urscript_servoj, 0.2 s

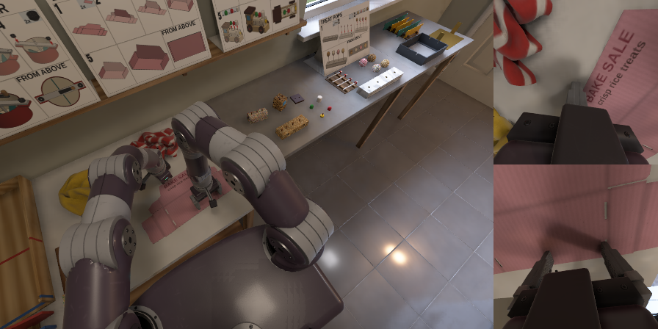R joints -16 52 33 86 -1 7 8, 407 -91 14, 0 0 -100, 15 -99 0, 94. L joints -18 79 8 57 -14 25 -41, 589 36 15, 22 3 -97, -92 -32 -22, 0. Torso joints 805. Base. Camera 4 -36 867, 46 -27 -84, -51 -86 0
servoj([-0.2768, 0.9138, 0.5844, 1.5093, -0.0095, 0.1292, 0.1331]) # right
rq_move(0) # right
servoj([-0.3223, 1.3742, 0.1437, 0.9969, -0.2408, 0.4338, -0.7093]) # left
rq_move(255) # left
set_torso([0.805])
set_base([0.000, 0.000, 0.0000])

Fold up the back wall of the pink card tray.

servoj([-0.2770, 0.9287, 0.5832, 1.4966, -0.0079, 0.1283, 0.1313]) # right
servoj([-0.3240, 1.3752, 0.1486, 0.9990, -0.2447, 0.4260, -0.7032]) # left
set_base([0.000, 0.000, -0.0004])
